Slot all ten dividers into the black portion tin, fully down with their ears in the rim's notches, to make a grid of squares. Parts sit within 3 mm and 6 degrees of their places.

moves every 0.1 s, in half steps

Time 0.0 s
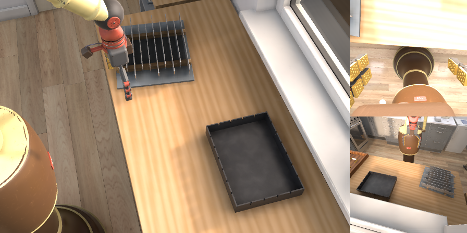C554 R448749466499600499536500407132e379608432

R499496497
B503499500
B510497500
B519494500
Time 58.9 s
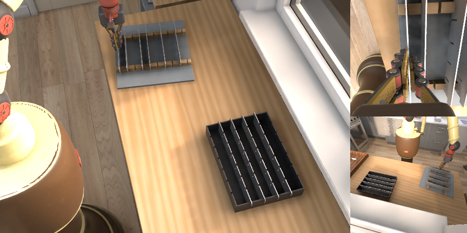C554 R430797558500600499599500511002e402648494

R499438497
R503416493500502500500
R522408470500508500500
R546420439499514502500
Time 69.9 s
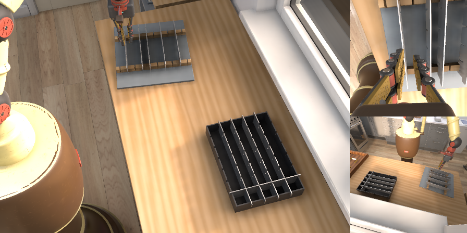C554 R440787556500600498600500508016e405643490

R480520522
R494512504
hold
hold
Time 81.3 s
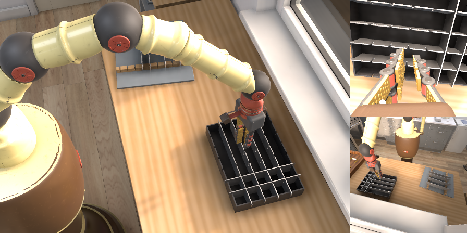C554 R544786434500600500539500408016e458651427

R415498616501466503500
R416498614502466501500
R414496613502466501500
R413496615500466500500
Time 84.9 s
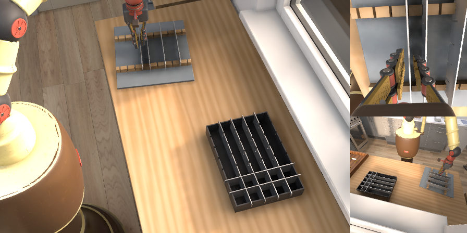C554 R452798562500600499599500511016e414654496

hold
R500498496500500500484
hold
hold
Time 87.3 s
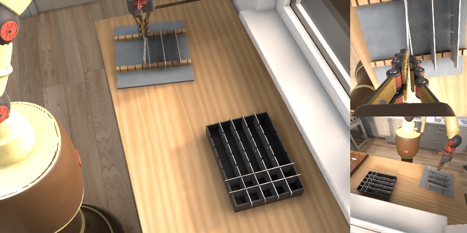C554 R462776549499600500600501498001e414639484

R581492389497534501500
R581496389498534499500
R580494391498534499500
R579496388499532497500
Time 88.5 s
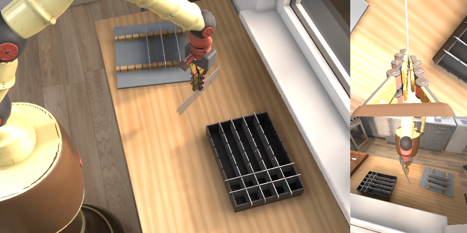C554 R511776482499600500575501434001e438636450

R581498389498534499500
R581496389499532497500
R579498388498532499500
R581494389498534499500
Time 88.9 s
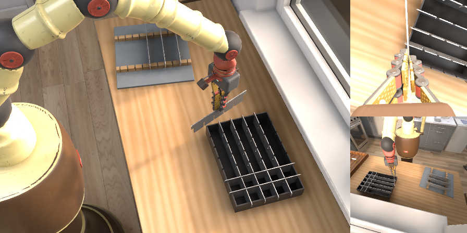C554 R525776463499600500560501420001e447640439

R581496389499534497500
R581496389499532497500
R578500390499532497500
R576504394500532500500
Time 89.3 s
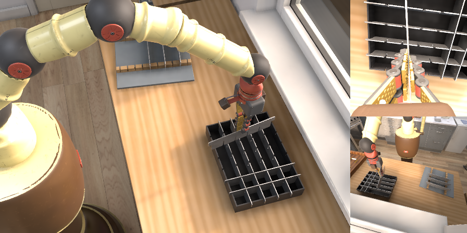C554 R544777438499600500537501407001e456647428

R565522410500528500500
R552532431499522497500
R526536461497512497500
R508526486
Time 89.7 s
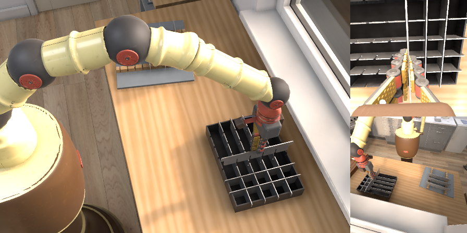C554 R554783425499600500525500403001e463657420

R497514503
hold
hold
hold
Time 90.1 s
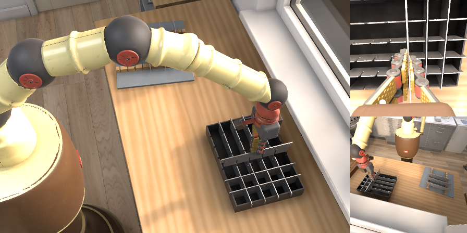C554 R553785425499600499525500403001e464658421

hold
hold
hold
R496496505
R495496507
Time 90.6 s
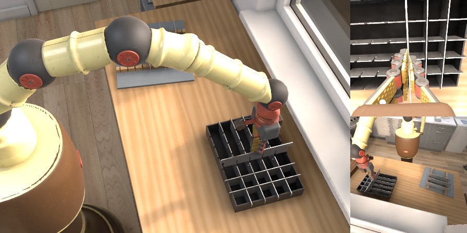C554 R553785426499600500525500403001e464658421

hold
hold
hold
R497504501502500501500
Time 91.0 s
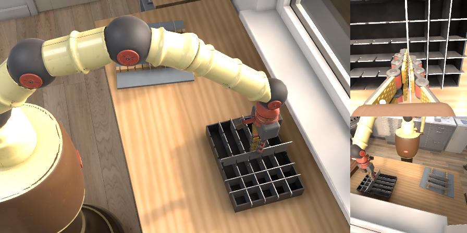C554 R553785426499600500525500403001e464658421

R499512502
R499526502
R500534500
R496536500
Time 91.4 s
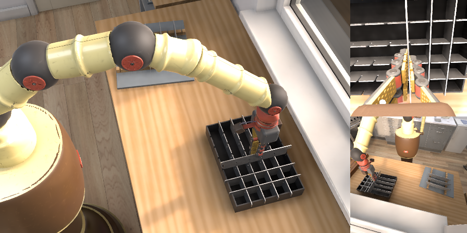C554 R554790426499600500525501403001e466662421

R497528501501500498500
R497520501
R496518500
R495516502
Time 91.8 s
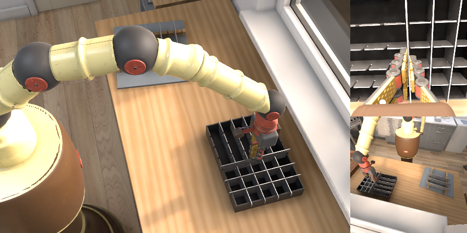C554 R554796426499600501525501403001e467665421

R497514503500500500514
R497506503500500500503
hold
hold
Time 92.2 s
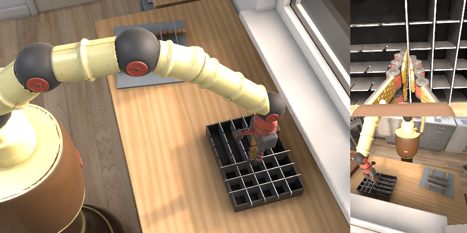C554 R554798426499600500525501403005e468667421

hold
hold
hold
hold
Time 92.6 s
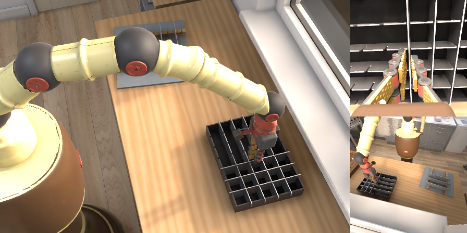C554 R554798426499600501525501403008e468667421

hold
hold
R498498499
hold
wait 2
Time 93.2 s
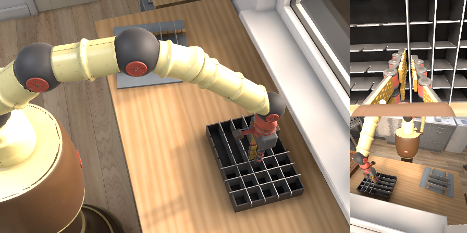C554 R554798426499600501525501403008e468667421

R496486500500500500507
R495478502500500500508
R494482513498500499500
R490498522
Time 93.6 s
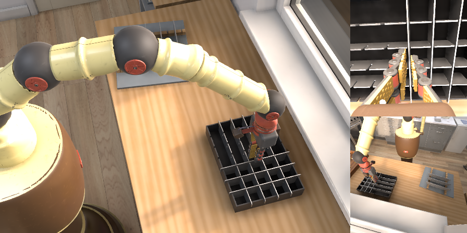C554 R553796426499600501525501403008e467665421

R489510519
R494514508
R497508501
hold
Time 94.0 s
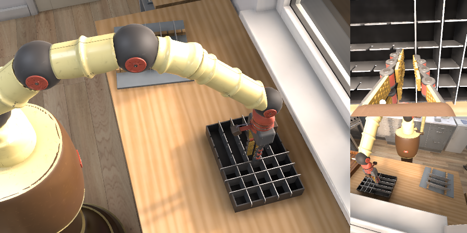C554 R552798429499600500525500403016e467666423

hold
R497490501
R495474502
R486448518500496500500
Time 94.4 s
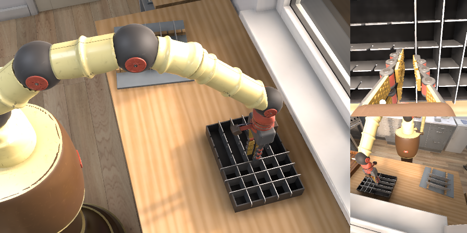C554 R552797429499600500525500403016e467665423

R469430537500488500500
R445438572498478499500
R426462601498470499500
R416486619500464500500
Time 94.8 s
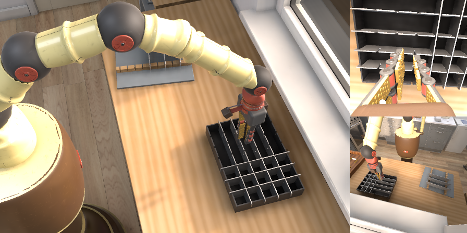C554 R543786442500600499538500407016e459653430

R418496619501464503500
R419498617501464503500
R417496617502464501500
R415496616502464501500
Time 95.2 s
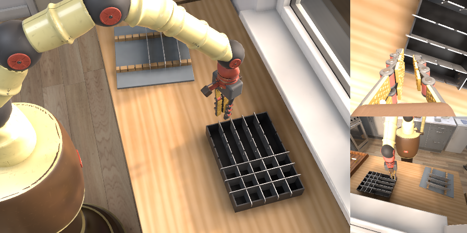C554 R529786463500600499558500418016e451646442

R415496616500464500500
R417496617500464500500
R417496617501462503500
R416498614501464503500
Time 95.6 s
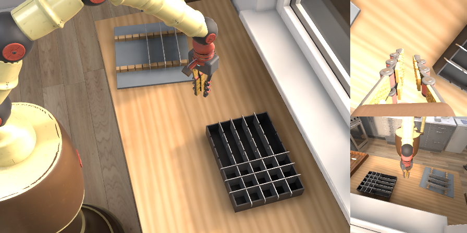C554 R510786490500600499578499438016e442643455

R419496613502464501500
R417496612502464501500
R416496614502464501500
R418496615502464501500
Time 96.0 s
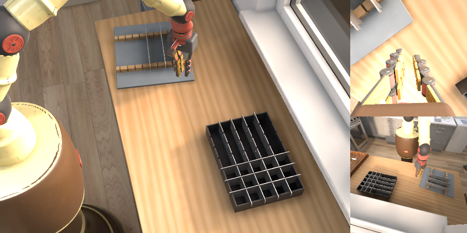C554 R496786511500600498590499457016e433643467

R418498615502464501500
R418496615503464503500
R418496615503464503500
R419496613502464501500
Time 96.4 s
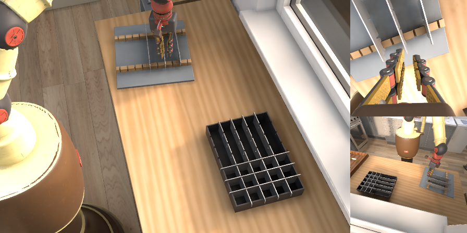C554 R479786534500600499598500481016e425645479

R419500611502464501500
R426506601502468501500
R440512583502474501500
R460518552502482501500
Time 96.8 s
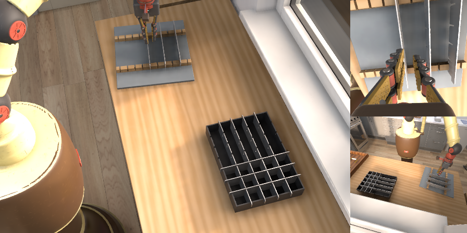C554 R463788558500600498600500507016e417650491

R480518526502490501500
R493512506
hold
hold
